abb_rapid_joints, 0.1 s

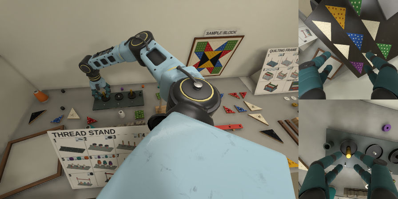R joints 89 47 -114 66 100 -67 153, 555 -363 76, 0 0 -100, -71 -70 0, 28, tips 18 -22 131, 19 22 131, -19 21 131, -19 -22 131. L joints 122 69 -108 109 -76 97 121, 434 316 312, 0 0 -100, 13 99 0, 80, tips 18 48 131, 19 -48 131, -19 -49 131, -19 48 131. Torso joints 741. Base. Head -64 52. Camera 88 -67 634, 27 -55 -79, -90 -44 0
T_ROB_R: MoveAbsJ [88.7,47.1,-114.3,66.2,99.8,-66.5,152.7], vmax, fine, tool0;
T_ROB_R: g_MoveTo 27.8;
T_ROB_R: Set_thumb [18.2,-22.0,130.6];
T_ROB_R: Set_index [18.6,22.0,130.9];
T_ROB_R: Set_middle [-18.6,21.5,130.8];
T_ROB_R: Set_ring [-18.6,-21.9,131.4];
T_ROB_L: MoveAbsJ [121.7,69.3,-107.9,108.8,-75.9,97.5,121.5], vmax, fine, tool0;
T_ROB_L: g_MoveTo 80.4;
T_ROB_L: Set_thumb [18.1,48.2,130.8];
T_ROB_L: Set_index [18.6,-48.5,130.9];
T_ROB_L: Set_middle [-18.6,-48.5,131.0];
T_ROB_L: Set_ring [-18.6,48.4,131.2];
Set_torso [741.2];
Set_base [0.0,0.0,0.0];
Set_head [-63.6,52.2];

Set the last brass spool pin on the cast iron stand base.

T_ROB_R: MoveAbsJ [93.6,50.7,-113.4,71.2,99.1,-71.2,153.3], vmax, fine, tool0;
T_ROB_R: g_MoveTo 27.7;
T_ROB_R: Set_thumb [18.1,-22.0,130.6];
T_ROB_R: Set_index [18.6,21.3,130.9];
T_ROB_R: Set_ring [-18.6,-22.0,131.3];
T_ROB_L: MoveAbsJ [121.9,69.2,-107.9,108.7,-75.7,97.7,121.5], vmax, fine, tool0;
T_ROB_L: g_MoveTo 81.0;
T_ROB_L: Set_thumb [18.2,48.4,130.8];
T_ROB_L: Set_index [18.6,-48.4,130.9];
T_ROB_L: Set_middle [-18.6,-48.5,130.9];
T_ROB_L: Set_ring [-18.6,48.4,131.1];
Set_torso [740.0];
Set_base [-0.1,0.0,0.0];
